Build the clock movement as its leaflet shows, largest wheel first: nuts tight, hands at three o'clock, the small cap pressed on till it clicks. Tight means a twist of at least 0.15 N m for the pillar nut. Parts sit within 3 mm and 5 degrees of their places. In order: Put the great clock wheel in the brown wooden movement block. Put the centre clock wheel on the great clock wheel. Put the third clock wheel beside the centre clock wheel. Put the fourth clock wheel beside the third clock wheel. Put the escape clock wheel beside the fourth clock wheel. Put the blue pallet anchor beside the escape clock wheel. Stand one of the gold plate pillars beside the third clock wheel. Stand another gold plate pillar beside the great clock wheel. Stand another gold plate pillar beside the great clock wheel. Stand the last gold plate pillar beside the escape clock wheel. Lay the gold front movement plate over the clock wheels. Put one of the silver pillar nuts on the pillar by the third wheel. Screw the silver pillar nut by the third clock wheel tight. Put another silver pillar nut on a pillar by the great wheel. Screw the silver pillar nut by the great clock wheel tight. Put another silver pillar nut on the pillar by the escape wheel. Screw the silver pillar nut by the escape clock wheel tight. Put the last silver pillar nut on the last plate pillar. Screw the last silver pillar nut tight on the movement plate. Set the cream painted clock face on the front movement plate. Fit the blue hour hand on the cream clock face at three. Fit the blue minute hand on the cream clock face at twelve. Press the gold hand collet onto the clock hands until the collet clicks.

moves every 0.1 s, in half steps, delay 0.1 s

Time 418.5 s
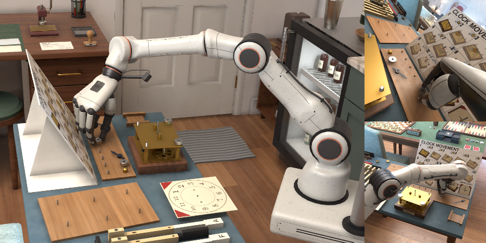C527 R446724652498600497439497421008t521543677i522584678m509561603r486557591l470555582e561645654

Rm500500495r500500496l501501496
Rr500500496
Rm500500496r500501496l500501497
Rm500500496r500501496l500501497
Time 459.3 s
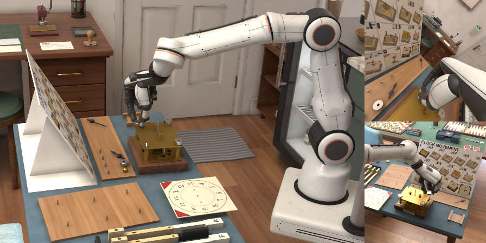C527 R477705652501600500437501578008t523546675i522588677m509561602r486557591l470556582e602617633

R504494501499438502500t498503499i500495499m500500496r500500496l501501497
R506498500499444502500t497497501i499501500m500500496r500500496l501501497
R507502502498448500500t498494502i499504501m500500496r500501496l500501497
R505502503498452500500t499494502i499504501m500501497r499501497
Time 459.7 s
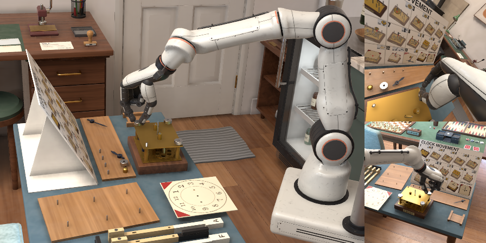C527 R477704651502600500409501540003t523550674i523585676m509561597r486557586l470557578e609616635

R502500501497454503500t499494502i499505502m500500504r499501503l500499503
R502500501497454503500i499505501r500499505
R502498501498454500500l500499503
R502498501498454500500t500499500i499500500m500500503r500500503l500499502
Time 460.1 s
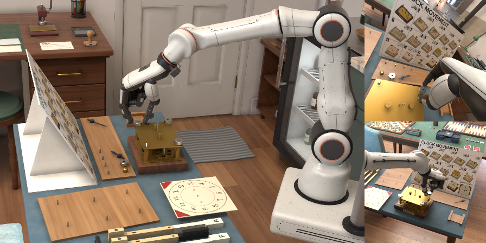C527 R478704652501600501400501506014t521542677i521592678m509561598r486557587l470557579e610616637

R502498500496460501500i500499500m500500503r500500503l500500502
R500500500496476501500m500500503l500500502
R500502500m500500503r500500503l500500502
R502502500m499500503r500500503l500500502
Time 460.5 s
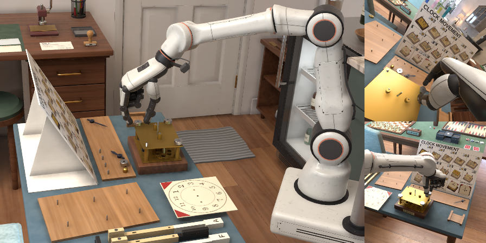C527 R478704652501600501402501478015t521541677i521593678m509561601r486557591l469557582e606617639

Rm499501503
Rl501499501
Rm500501502l501499501
Rt500504500i500495500
Rt500505500i500494500
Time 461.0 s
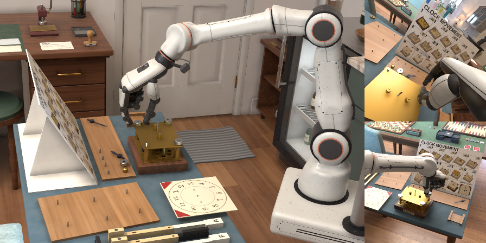C527 R478705652501600500402501478015t521541677i522593678m509562605r486557594l470556584e606617639

Rt500505500i500494500
Rt500505500i500494500
Rt500501499i500497499
Rt501507498i501492498m500500498r500501498l500500499
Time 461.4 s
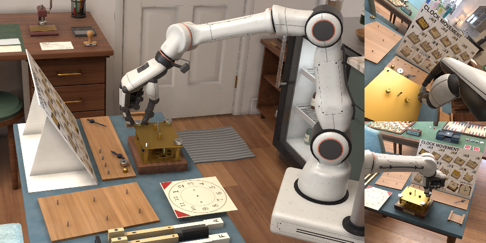C527 R478705652501600500402501478009t521545677i522588679m509562606r486557594l470555584e606617639

Rt501513496i502487495m500499495r500500496l501500496
Rt502517495i503484494
R502498501500506500500i503485495m500500495r499500496l501501496
R502498501500524500500i503484495m500500495r499500496l501501496
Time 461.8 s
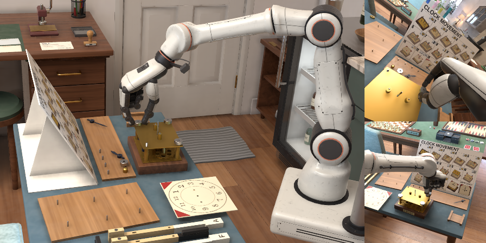C527 R478705652501600500402501478006t521546676i522586678m509561602r486557591l470556581e606617639

R502498501500540500500r500500496
R504498499502546500500m500500496r500501496l500501497
R502496501502534501500i501484495m500500496r500501496l500501497
hold
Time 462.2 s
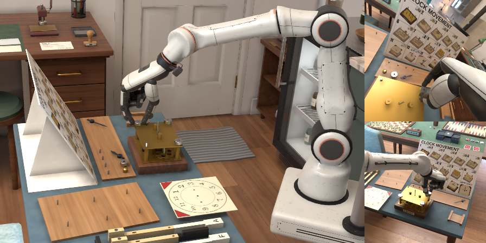C527 R478705651501600499400501507006t518547676i523586678m509562596r486557585l470557577e609616637

Rt507516496m500500496r500501496l500501497
hold
Rt508517495m500501497r500501497l500501498
R503498503500516500500t509522493i503479493m500502498r499502498l500501499
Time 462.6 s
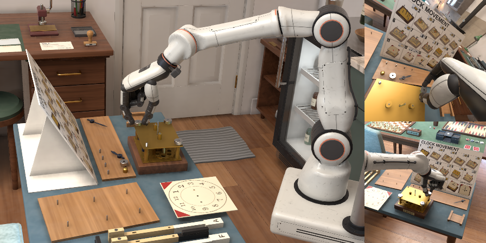C527 R477705651501600500400501509007t517546676i523586678m509562592r486558581l469558573e610616637

R503500503500534500500m500502498
R502500501502542500500t509523493i503478493r499502499
R503500505502530500500t504520494r500502499
hold
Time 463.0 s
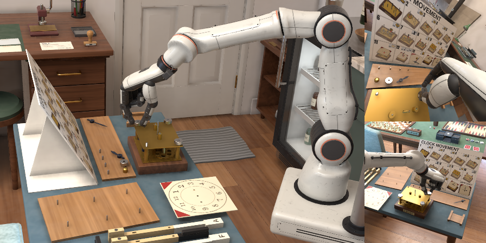C527 R477705651501600499404501528005t523548676i523586678m509564590r486560580l469559572e610616636

hold
hold
R506500507502524500500
R506502509502546500500
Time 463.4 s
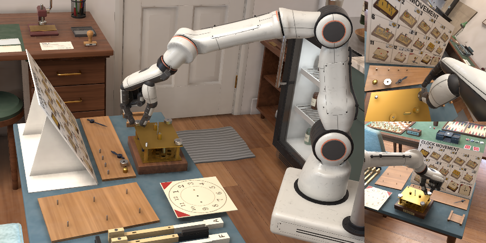C527 R477705651500600499406501533005t523548676i523585678m509564589r486561579l469559572e610616635

R506500509502536500500
R506500509501516498500
R506502507
Rt498513496i502486495
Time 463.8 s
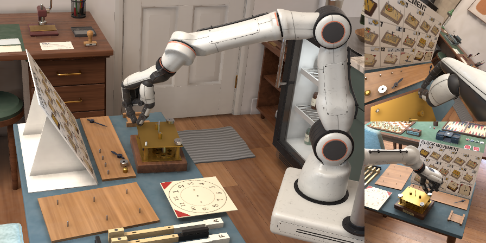C527 R477704652500600499416501554000t527558673i524576675m509564589r486561579l469559572e609616635

Rt496507498i501491497
R507500504t495502500i500496499m500500501r500500501l501500501
R507492504t495498501i500499500m500499503r500499503l501499502
R507492504t495494503i499508502m499498516r500496514l501496512
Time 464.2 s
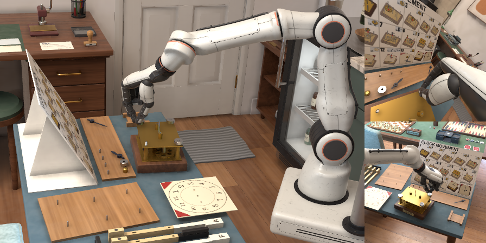C527 R477704652500600499416501554000t527559674i524576676m509564589r486561580l469559572e609616635

Rt496493503i499506502
Rt498503499i500497499m500500509r500498508l501498507
R502500501500500500500t500513495i502485495m500500496r500501497l501501497
Rt500509497i502490497m500500495r500500496l501501496
